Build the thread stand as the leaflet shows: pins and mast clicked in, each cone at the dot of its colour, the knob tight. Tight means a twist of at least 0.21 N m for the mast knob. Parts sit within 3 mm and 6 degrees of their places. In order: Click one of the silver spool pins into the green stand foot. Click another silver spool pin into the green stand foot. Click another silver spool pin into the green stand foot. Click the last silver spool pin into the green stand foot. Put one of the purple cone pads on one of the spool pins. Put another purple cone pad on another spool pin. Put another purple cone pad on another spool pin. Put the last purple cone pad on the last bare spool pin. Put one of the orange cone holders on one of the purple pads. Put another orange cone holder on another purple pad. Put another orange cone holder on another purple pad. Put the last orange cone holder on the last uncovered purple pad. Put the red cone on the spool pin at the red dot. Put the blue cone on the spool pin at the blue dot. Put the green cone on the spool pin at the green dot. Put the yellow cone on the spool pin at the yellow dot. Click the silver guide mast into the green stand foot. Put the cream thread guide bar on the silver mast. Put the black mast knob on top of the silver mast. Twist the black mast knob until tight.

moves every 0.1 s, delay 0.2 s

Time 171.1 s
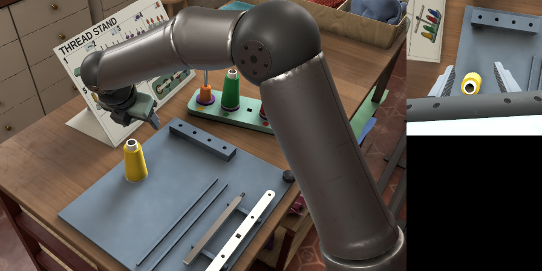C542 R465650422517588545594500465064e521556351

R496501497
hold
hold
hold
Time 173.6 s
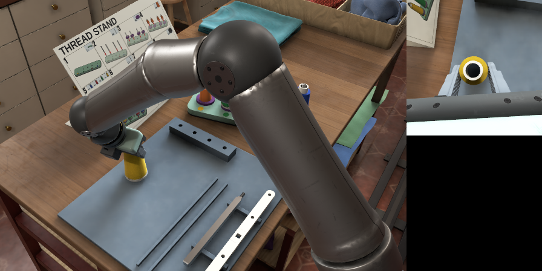C542 R460666417517587547594500465043e513562352

R500484500
R500492500
hold
hold
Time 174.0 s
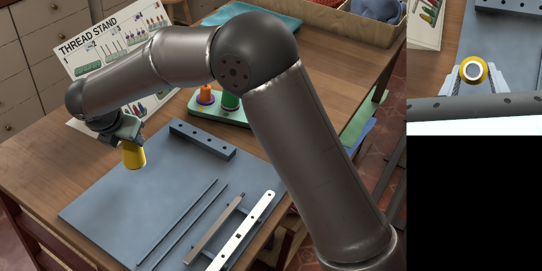C542 R460656417517587547594500465043e517558350

hold
R503497505
R507493511
R512486519
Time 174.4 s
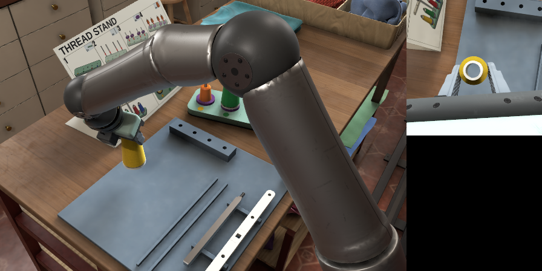C542 R461655417518587547594500465043e517558350

R517480527
R521477534
R523477537
R524477539
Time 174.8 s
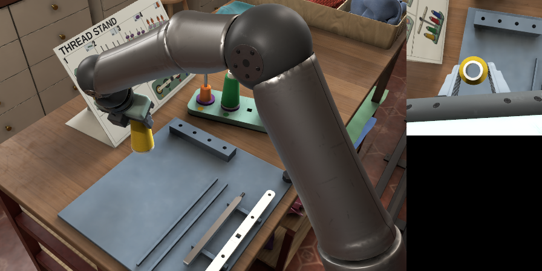C542 R467649427518587547594500465043e521557352

R525478540
R525480540
R525481540
R525482540
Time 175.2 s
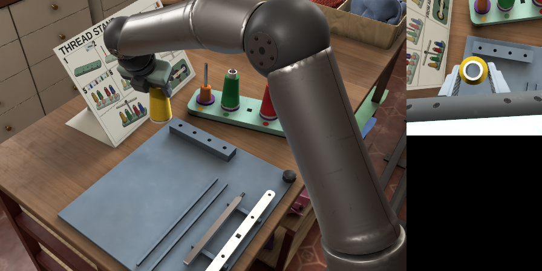C542 R477639444518587547594500465043e527557357

R525484541
R526485542
R526487542
R526488541
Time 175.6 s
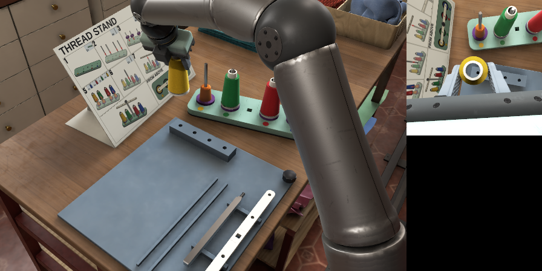C542 R487631462518587547594500465043e531560364

R526490541
R525494539
R522497536
R516498526
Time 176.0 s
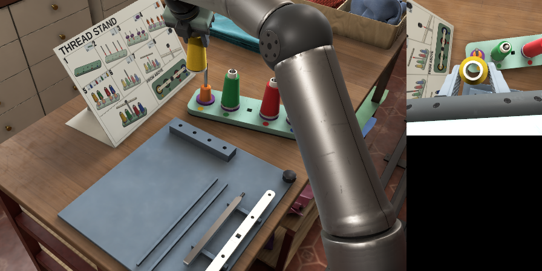C542 R499627481518587547594500465043e534567375

R509499516
R504499507
hold
hold
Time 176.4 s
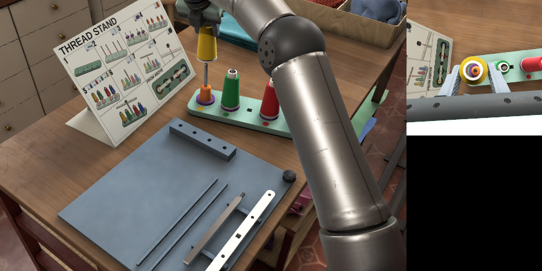C542 R504626491518587547594500465043e535575383

hold
R499506500
R499513500
R499526500
R499536499
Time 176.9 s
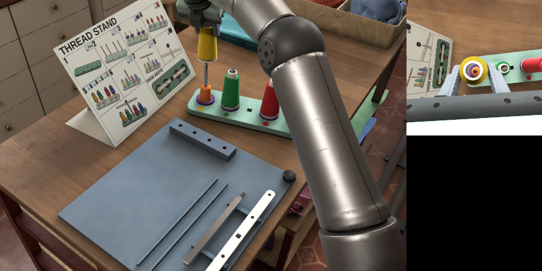C542 R504627491518587547594500465043e535576383

R499542500
R499542500
R500541500
R500536499
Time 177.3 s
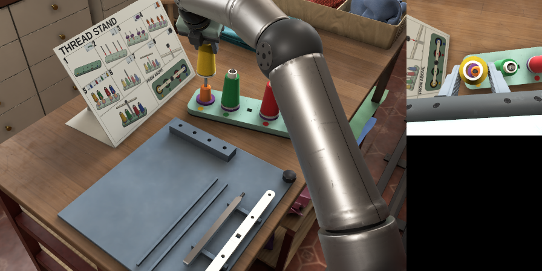C542 R504641491518587547594500465043e535577384

R500530499
R500522500
R500514500
R500508500
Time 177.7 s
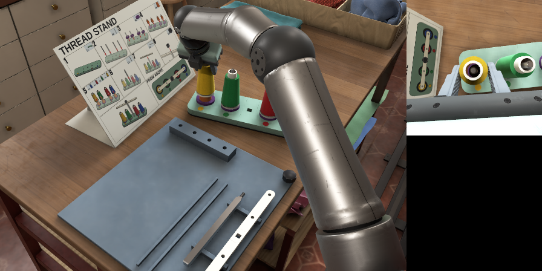C542 R504658491518587547594500465043e533581386

R500505500
hold
hold
R500500500500500500521
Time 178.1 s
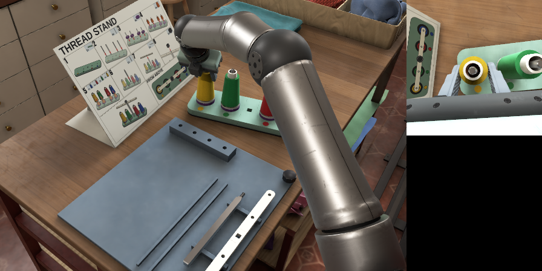C542 R504662491518587547594500465043e533583387

hold
hold
hold
hold
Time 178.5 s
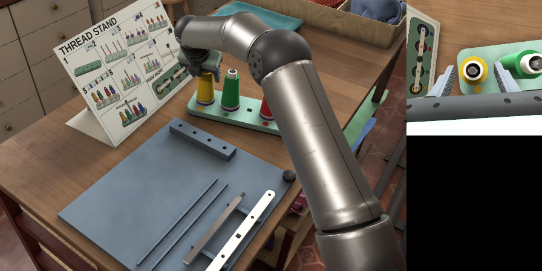C542 R504662491518586547594500465064e533583387

R500494499
R500486499
R500475497499501501500
R501468493498501501500
R502469485495501502500
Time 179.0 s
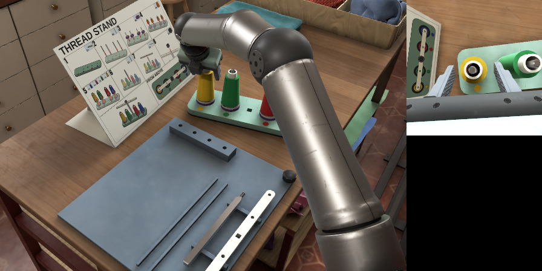C542 R504659491518586547594500465064e533582386

R503478475492502503500
R504490465488502505500e518480490
R505500455486503506500e521480489
R506506451484503507500e520480488
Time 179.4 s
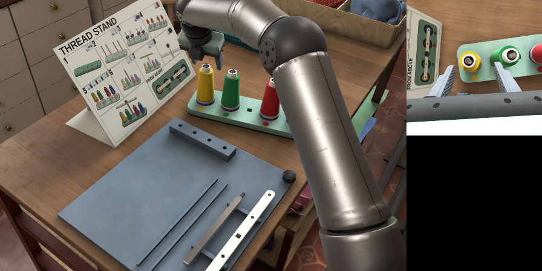C542 R505647484516590540593500463064e537574383

R504508449483503508500e519482488
R505509449484504508500
R506510448484504508500
R505509448483503508500
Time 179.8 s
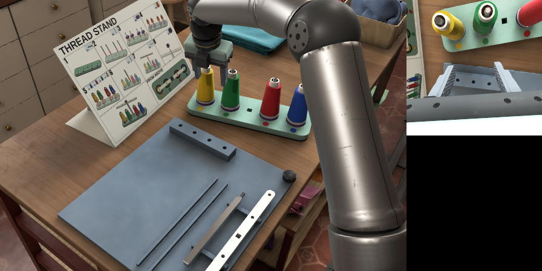C542 R507649464508598519591501459064e546565377

R505509449483503508472
R504511449483504509500
R504511449484504509500
R505512449484503509500
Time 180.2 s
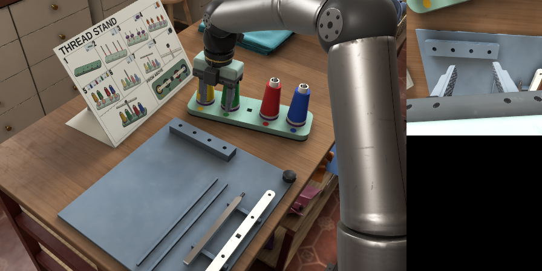C542 R510653441497600495589500454043e554559372

R505513449484503509500
R505515450484504509500
R504516450484504510500
R504517450485504510500
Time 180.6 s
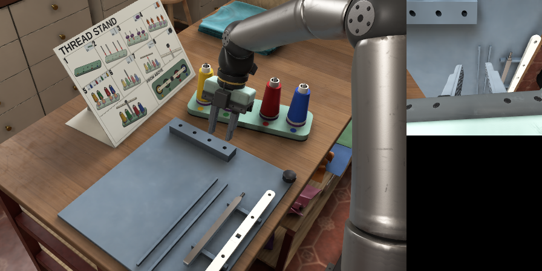C542 R513658419484595472586500450036e561556369

R505518450485503510500
R504518453486503510500
R503516459488503509500
R503512471491502506500
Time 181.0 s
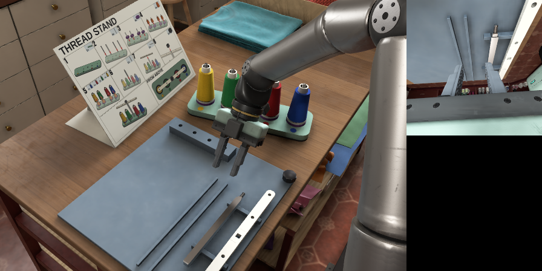C542 R515665397469583453584500445036e569555368

R502508482494501504500
R501504492
hold
R500500500
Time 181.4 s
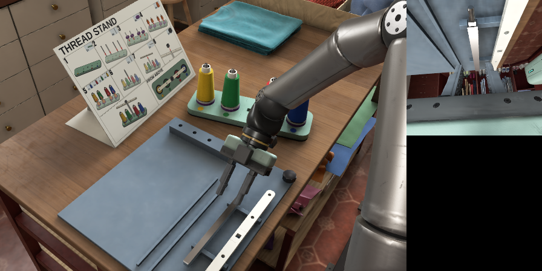C542 R517670384460572443582500442036e574558371

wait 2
R500505500
R500511500
R500519500499501500500
R500525501
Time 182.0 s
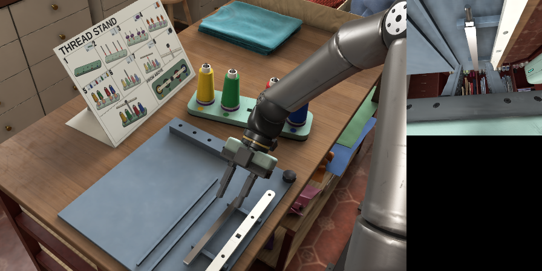C542 R517671383460571443582500442036e575559372

R500523501
R500517500
R500511500
R500507500
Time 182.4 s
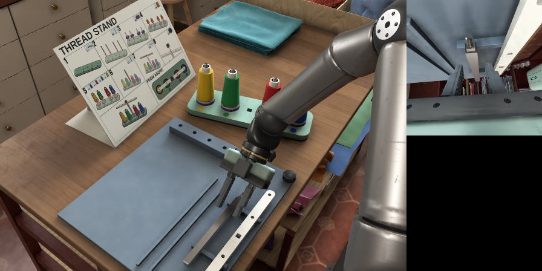C542 R517681383459571442581500442036e575565378

R500503500
R500501500
R500501500500500500464
hold
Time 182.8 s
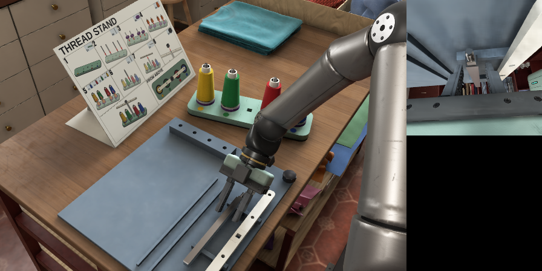C542 R517684383459571443581500442036e575567381

hold
hold
R500499500
R500494500
R500488500
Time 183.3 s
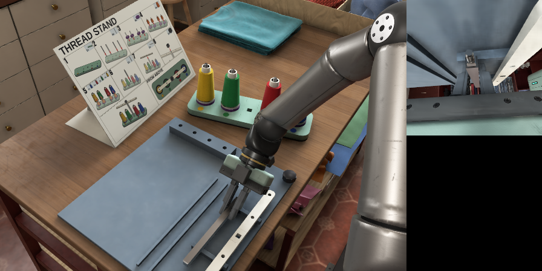C542 R517684383459571443581500442013e575568381

R500479500
R500473500
R500477500
R500484500
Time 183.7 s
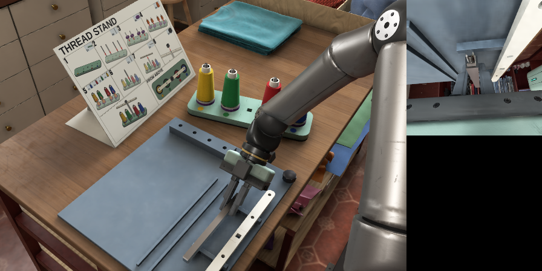C542 R517679383459571443581500442013e575564377

R500492500
hold
hold
R501497505501499499500
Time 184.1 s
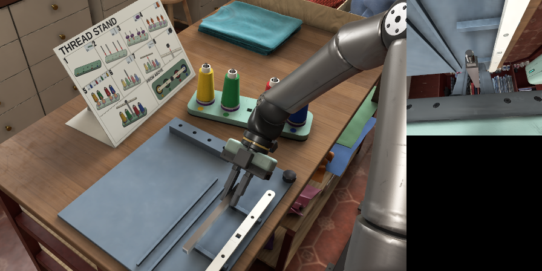C542 R517672383459571443581500442013e575559372

R503494511504499497500
R506489520508498495500
R508485529511497492500
R509483535513497490500
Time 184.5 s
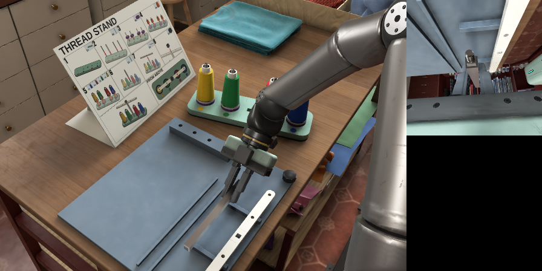C542 R517671386461573444582500442013e574558371

R509483537514497490500
R510483538515497491500
R510483539516497490500
R510482539516497490500
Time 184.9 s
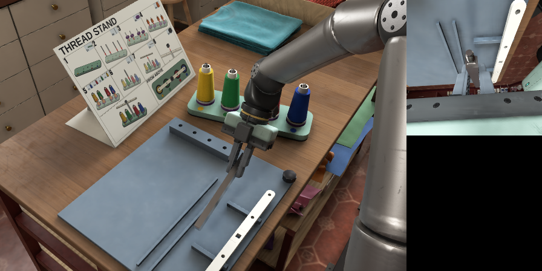C542 R521664400474587458584500446013e569553365

R510483539515496490500
R510483539515496491500
R509483539516497491500
R509482539516497491500
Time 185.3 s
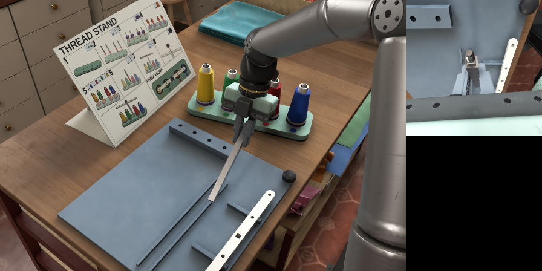C542 R525656417489597480587500451013e565550361

R510482539516497491500
R510482539516496492500
R509483539516496492500
R509486540517497492500
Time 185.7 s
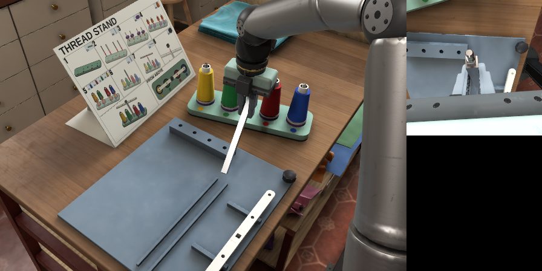C542 R529648435502600504589500455013e561549359

R509489540517497492500
R509492539517496492500
R508496539517496493500
R508498539517497493500
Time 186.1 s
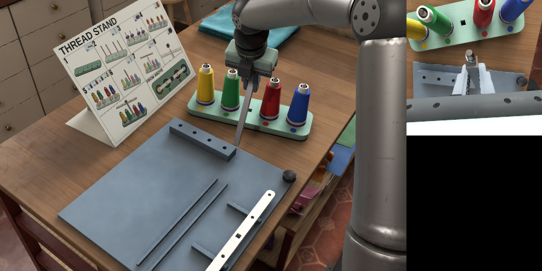C542 R532642452513595529591500460013e558550359

R509499539517497493500
R508500537516496494500
R507500533514497494500
R505500523511498496500
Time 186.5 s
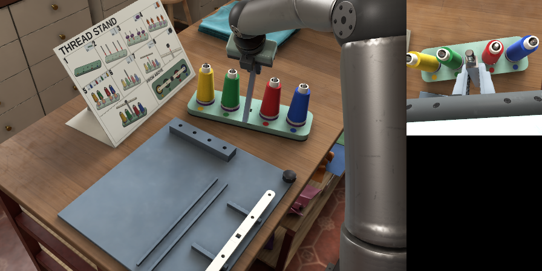C542 R536640470520583553593500464013e553552363

R502501514507498498500
R502501506503499499500
hold
hold
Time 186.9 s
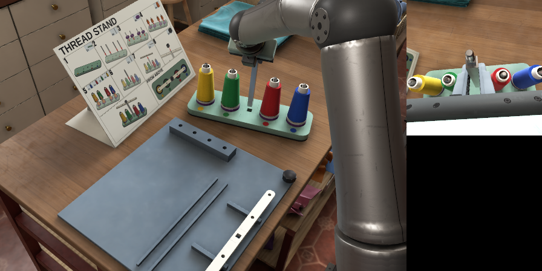C542 R538640481522572566595501468013e548555366

hold
R499503500
R498506499
R499508499501500499500
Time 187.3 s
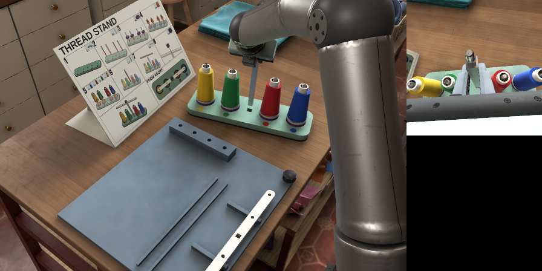C542 R538640481522571567595500468013e548555366

R500508499
R500508500500500500500
R500508500
R500508500
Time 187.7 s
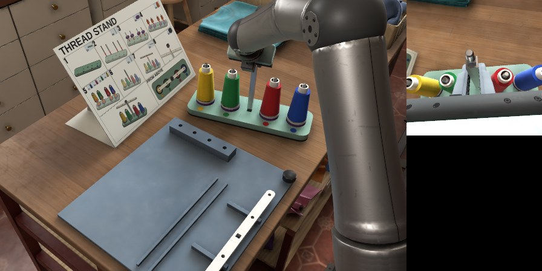C542 R537643481523570567595500468013e546556366

R500509500
R500510500
R500511500
R500510500
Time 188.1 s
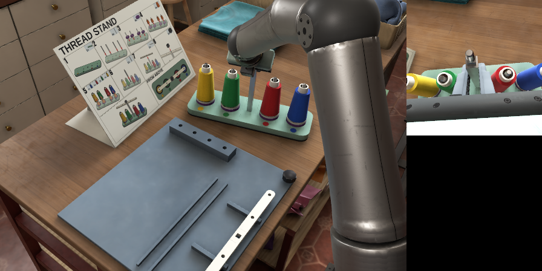C542 R537647481522571567595500468013e545557368

R500508500
hold
R499507500
hold
hold
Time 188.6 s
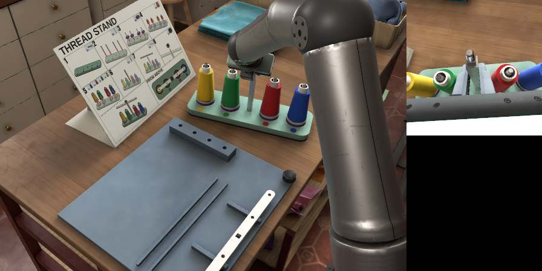C542 R537650481522570567595500468013e544558369

R500505500
R500503500
R499501500
R499499499
R499498499
hold
hold
R500498500500500500522
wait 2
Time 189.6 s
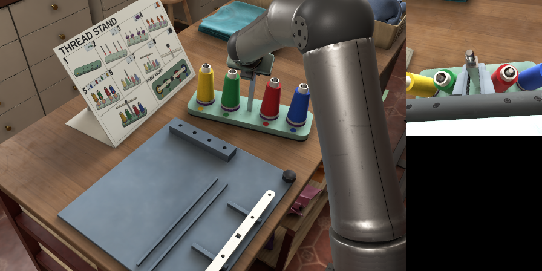C542 R537650481522570567595500468013e544558369

R500501499
R499499497
R498494493
R496488485499500500500
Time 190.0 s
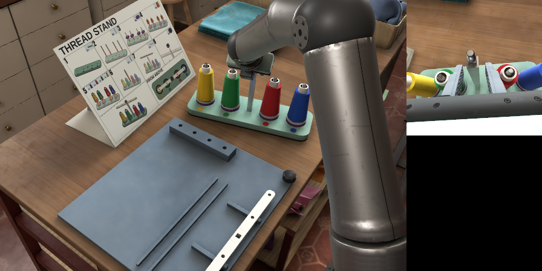C542 R537649481522570567595500468035e544558368

R493482476498500501500
R491483465495501502500
R492491456491503503500
R493499451487504504500
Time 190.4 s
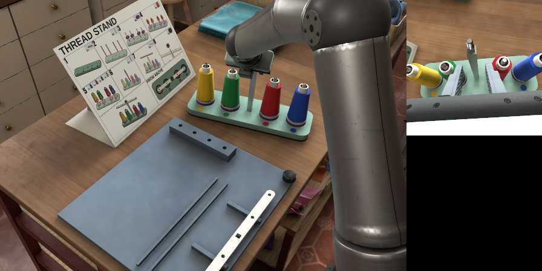C542 R535643473522572566595501468035e545554363

R493505448486504506500
R493509446485504506500
R493511445484505506500
R493513446485505507500
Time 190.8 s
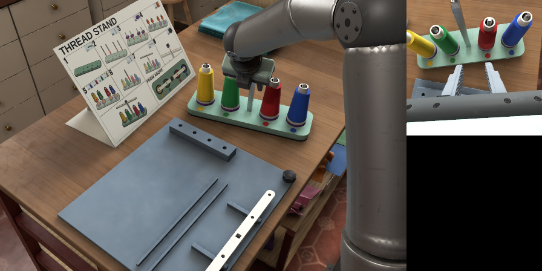C542 R532643451520584551593501463035e551546352

R493514446485504507500
R493515447485504507506
R493516447485505507500
R493517447486505508500
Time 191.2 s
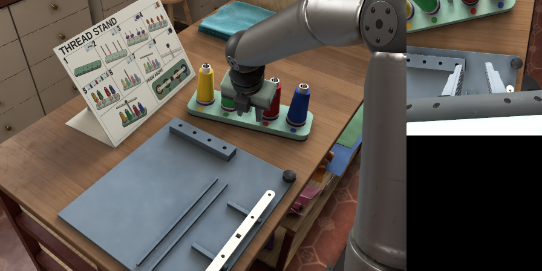C542 R530648427514594530590500457035e554542343

R492519448486504508500
R492520449486504508500
R492521449486504508500
R493522450487504508500
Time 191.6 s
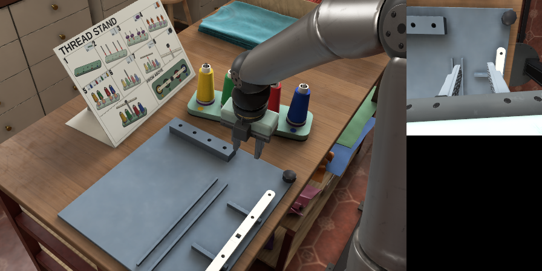C542 R527656404505599509587500451041e557540337

R493523451487504508500
R493523454488504508500
R493522457489504508500
R495518466491503506500
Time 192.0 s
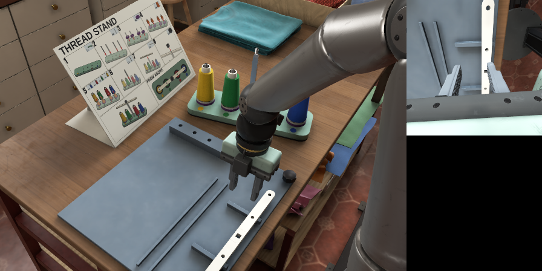C542 R524666382493599490584500446041e558540336

R496511477494502504500
R498506488497501502500
hold
hold
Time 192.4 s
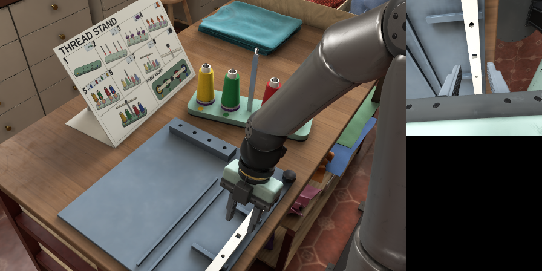C542 R523672369485597479582500443041e558541338

hold
R499507500
R499515500
R499522501
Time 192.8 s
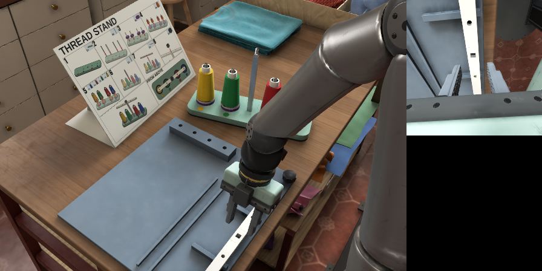C542 R523673369485597479582500443041e558541339

R500525500
R500520500
R500512500
R500506500
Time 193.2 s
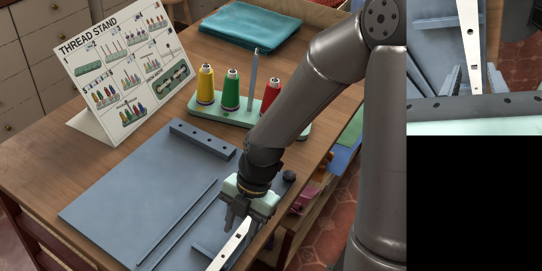C542 R522683369485597479582500443041e557544349

R500503500
hold
hold
R500500500500500500460
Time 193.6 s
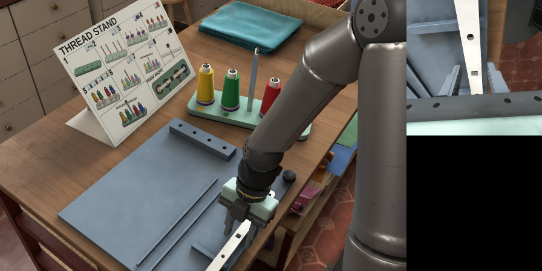C542 R522685369485597479582500443041e556546353

R500500500500500500460
R500500500500500500467
hold
R500499500
R500495500
R500489500
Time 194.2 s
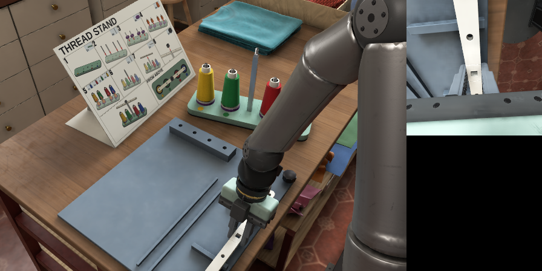C542 R522685369485597479582500443021e556546353

R500481500
R500476500
R500479500
R500486500
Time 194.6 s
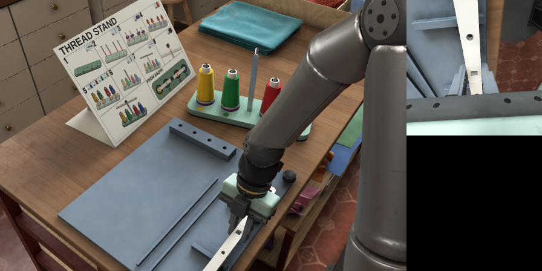C542 R522680369485597479582500443021e557544348

hold
R500498500
hold
hold
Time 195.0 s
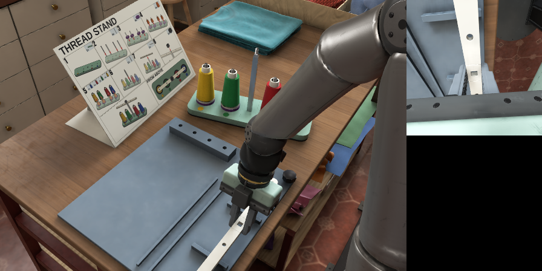C542 R522674369485597479582500443021e558541340

R500496506500502500500
R501491514500505500500
R503482525500509500500
R505475534500513500500
